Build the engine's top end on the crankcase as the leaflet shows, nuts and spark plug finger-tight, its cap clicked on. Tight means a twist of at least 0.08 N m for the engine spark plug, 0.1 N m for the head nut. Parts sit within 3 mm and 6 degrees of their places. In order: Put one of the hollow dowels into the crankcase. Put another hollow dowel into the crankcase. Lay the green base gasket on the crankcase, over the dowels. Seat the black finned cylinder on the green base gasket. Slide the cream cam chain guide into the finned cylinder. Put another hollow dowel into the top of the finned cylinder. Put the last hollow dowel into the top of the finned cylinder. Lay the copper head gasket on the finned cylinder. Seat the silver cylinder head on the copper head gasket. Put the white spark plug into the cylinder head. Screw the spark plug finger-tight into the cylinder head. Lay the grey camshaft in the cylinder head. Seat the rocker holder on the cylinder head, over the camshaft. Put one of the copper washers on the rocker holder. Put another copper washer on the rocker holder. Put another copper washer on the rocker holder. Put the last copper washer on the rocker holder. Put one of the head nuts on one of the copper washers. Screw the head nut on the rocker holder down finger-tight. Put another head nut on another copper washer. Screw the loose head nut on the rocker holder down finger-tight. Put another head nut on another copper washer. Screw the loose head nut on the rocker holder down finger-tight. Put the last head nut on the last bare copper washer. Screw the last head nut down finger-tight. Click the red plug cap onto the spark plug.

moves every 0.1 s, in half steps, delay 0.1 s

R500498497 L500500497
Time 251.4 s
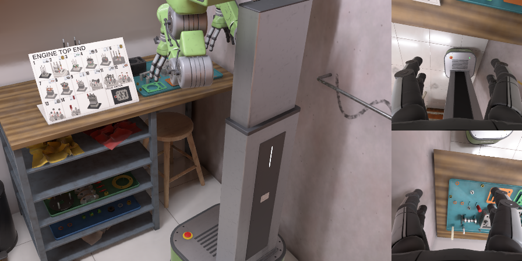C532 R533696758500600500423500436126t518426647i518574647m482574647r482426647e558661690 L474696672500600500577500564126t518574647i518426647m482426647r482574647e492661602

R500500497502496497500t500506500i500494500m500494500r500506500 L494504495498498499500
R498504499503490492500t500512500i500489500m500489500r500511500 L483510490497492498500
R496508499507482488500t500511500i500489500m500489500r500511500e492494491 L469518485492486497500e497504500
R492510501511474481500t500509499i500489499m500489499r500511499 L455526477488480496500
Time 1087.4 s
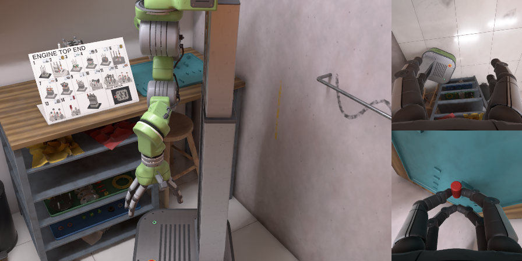C532 R471722779556579524422542546012t518486646i518514646m482505645r482495645e460663692 L475712486500600500408500460126t518574647i518426647m482426647r482574647e476664561

R382470508470434483500
R382466504472434481500
R382460502474436481500
R384456498476436478500
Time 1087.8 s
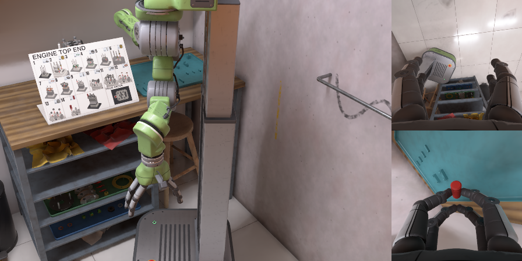C532 R445716782553578533419558495012t518486646i518514646m482505645r482495645e449659694 L475712486500600500408500460126t518574647i518426647m482426647r482574647e476664561

R386454494476438476500
R388452488477438474500
R388448484479440474500
R390448478481440472500e448484489 Le500498500
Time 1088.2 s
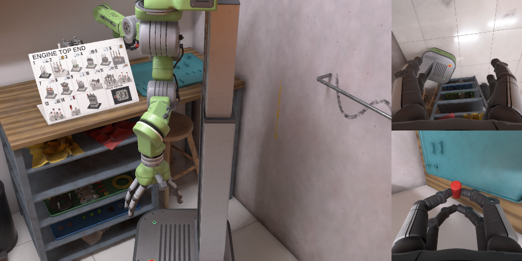C532 R420707781550576543443565450012t518486646i518514646m482505645r482495645e438653695 L474712486500600500408500460126t518574647i518426647m482426647r482574647e476664561

R391446472481442472500e448486487 Le500496500
R393446466481442472500
R395444462483442470500
R399448454483444468500
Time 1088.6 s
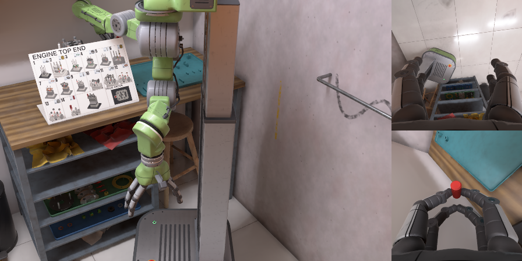C532 R396696776544573553485564425012t518486646i518514646m482505645r482495645e427649692 L474712486500600500408500460126t518574647i518426647m482426647r482574647e476664561

R401450448483446468500
R401450442485444468500
R405452436485444468500
R409456430485446468500
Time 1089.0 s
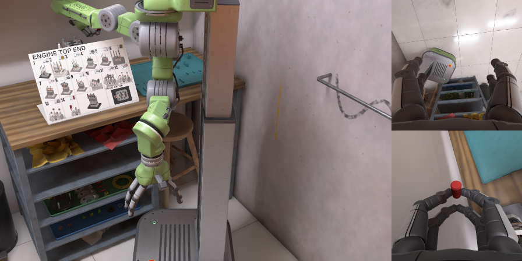C532 R374685766538569561532553421012t518486646i518514646m482505645r482495645e416642687 L474712486500600500408500460126t518574647i518426647m482426647r482574647e476664561

R410460424485446466500
R414466416485446466500
R420472412485446466500
R428482409485448466500
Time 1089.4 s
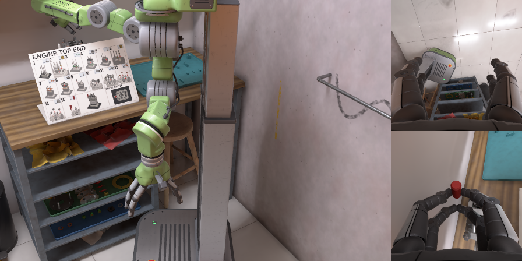C532 R354677750529568567571531437012t518486646i518514646m482505645r482495645e408636679 L474712486500600500408500460126t518574647i518426647m482426647r482574647e476664561

R436488411487452468500
R448498421489460472500
R463506435490468478500
R479522458494480486500
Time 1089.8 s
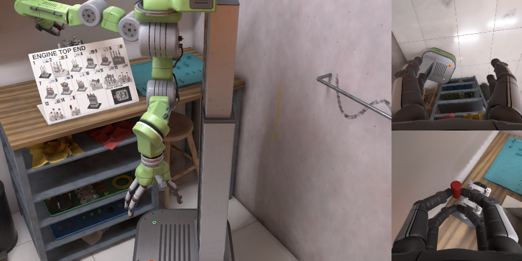C532 R340675732522568570593507465012t518486646i518514646m482505645r482495645e401631670 L474712485500600500408500460126t518574647i518426647m482426647r482574647e476664561

R494532480496490494500t500509496i499486494m500489495r500511495
R500534496498496500500t500505498i499491497m500494498r500506498
R502532500i499491497
R504526500t500506498i499491497
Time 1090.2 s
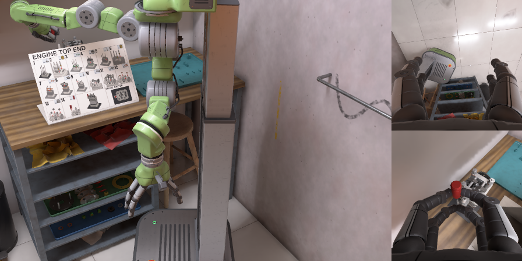C532 R337681726519569570597499474013t518486646i518514646m482506645r482494645e400633667 L474712485500600500408500460126t518574647i518426647m482426647r482574647e476664561

R504516500i499491497
R502508500
hold
hold
